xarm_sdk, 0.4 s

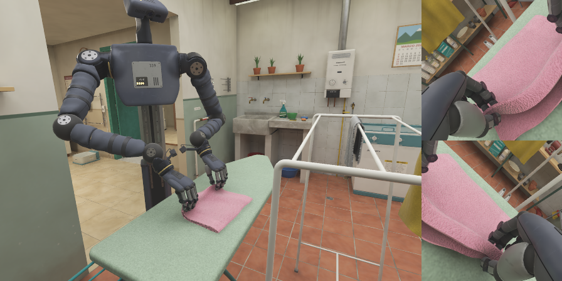R 456 94 919, 5 5 -100, 61 79 7, 12, tips 16 37 124, 21 66 125, 4 62 125, -13 59 122, -28 61 110. L 338 235 919, 6 3 -100, -87 -48 -6, 4, tips 15 -44 124, 21 -63 125, 4 -62 125, -13 -58 121, -28 -59 110. Camera 1171 -4 1323, -94 26 -23, 27 96 -3
right.set_servo_cartesian([456.4, 94.3, 919.1, 176.2, 0.3, 142.3])
right.set_gripper_position(106)
right.move_thumb(15.8, 37.0, 124.1)
right.move_index(21.0, 65.6, 125.3)
right.move_middle(4.4, 62.3, 125.4)
right.move_ring(-12.5, 59.1, 122.0)
right.move_little(-28.1, 61.3, 109.6)
left.set_servo_cartesian([338.3, 234.5, 918.7, -176.4, -0.3, -61.2])
left.set_gripper_position(31)
left.move_thumb(15.2, -44.0, 123.7)
left.move_index(21.1, -63.2, 124.8)
left.move_middle(3.9, -61.8, 125.5)
left.move_ring(-12.9, -58.0, 121.2)
left.move_little(-28.1, -59.1, 109.7)

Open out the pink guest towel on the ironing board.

right.set_servo_cartesian([450.9, 89.6, 922.3, 176.2, 0.3, 142.3])
right.set_gripper_position(505)
right.move_thumb(15.0, 10.8, 124.2)
right.move_index(21.0, 82.5, 125.3)
right.move_middle(4.1, 82.3, 125.5)
right.move_ring(-12.6, 81.8, 121.2)
right.move_little(-27.6, 83.9, 109.3)
left.set_servo_cartesian([338.2, 234.3, 918.7, -176.4, -0.3, -61.2])
left.set_gripper_position(1)
left.move_thumb(15.6, -51.0, 121.4)
left.move_index(20.9, -60.0, 124.4)
left.move_middle(3.9, -59.5, 124.9)
left.move_little(-28.0, -59.2, 109.7)
